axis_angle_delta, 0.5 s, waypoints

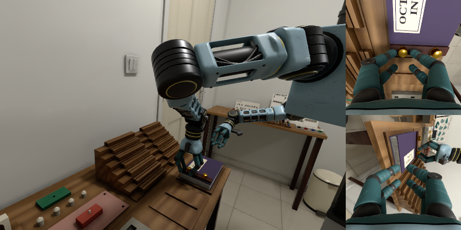R 407 32 90, -25 85 -47, -13 45 88, 12, tips 18 -14 131, 19 14 131, -19 14 131, -19 -14 131. L 324 287 65, -4 7 -100, -89 -45 0, 26, tips 18 21 131, 19 -21 131, -19 -20 131, -19 20 131. Base. Camera -101 684 454, 78 -56 -28, -56 -83 8

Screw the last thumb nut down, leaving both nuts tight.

right position: 0.0 0.0 0.0; gripper: 1.2; thumb: 0.0 0.0 0.0; index: 0.0 0.0 0.0; middle: 0.0 0.0 0.0; ring: 0.0 0.0 0.0
left position: 0.1 0.0 0.0; rotation: 0.07 0.46 -0.89 0.2; gripper: 1.0; thumb: 0.0 -0.5 0.0; index: 0.0 0.7 0.0; middle: 0.0 1.0 0.0; ring: 0.0 -0.8 0.0
base: 0.0 0.0 0.0
